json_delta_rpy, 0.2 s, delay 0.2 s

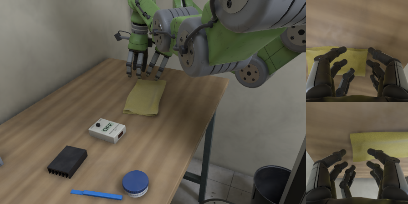R 462 -248 49, 38 15 -91, -27 96 5, 51, tips 18 -33 146, 18 33 147, -18 33 146, -18 -33 147. L 519 -213 57, 10 9 -99, 27 -96 -6, 51, tips 18 34 146, 18 -33 147, -18 -33 146, -18 33 147. Camera 70 523 462, 39 -75 -54, -90 -44 -3

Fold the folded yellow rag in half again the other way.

{"right": {"position": {"x": -0.7, "y": 0.2, "z": -7.3}}, "left": {"position": {"x": 0.3, "y": -1.3, "z": -12.3}, "rotation": {"roll": -0.3, "pitch": 0.1, "yaw": 0.1}}}
